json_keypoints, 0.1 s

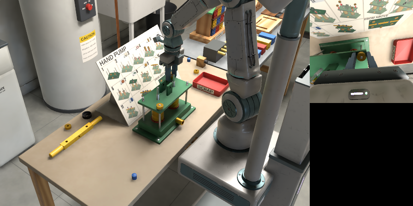R 422 -78 158, 1 0 -100, 0 -100 0, 32. Base. Camera -292 920 965, 49 -62 -61, -78 -63 0
{"arm": {"points": [421.6, -78.6, 278.0, 422.3, -52.3, 158.1, 422.2, -104.5, 158.0]}, "base": [0.0, 0.0, 0.000]}

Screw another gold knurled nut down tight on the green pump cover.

{"arm": {"points": [421.7, -77.9, 277.9, 422.1, -51.7, 157.9, 422.7, -103.9, 157.9]}, "base": [0.0, 0.1, 0.000]}
